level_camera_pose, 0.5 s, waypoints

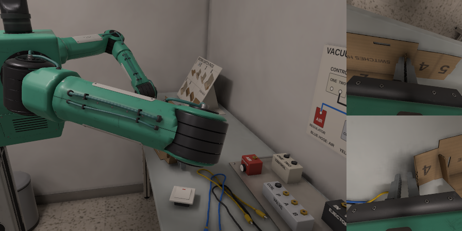R 34 519 845, 14 97 21, -34 -16 93, 14. L -76 524 1112, 20 98 7, -31 0 95, 3. Base. Camera 541, 0 36 93, 100 -1 0
R509630461514597521466484593014 L481631528520598507469500595003 B500500500

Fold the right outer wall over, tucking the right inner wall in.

R507628466510595530467475591014 L481633528520598507469500595005
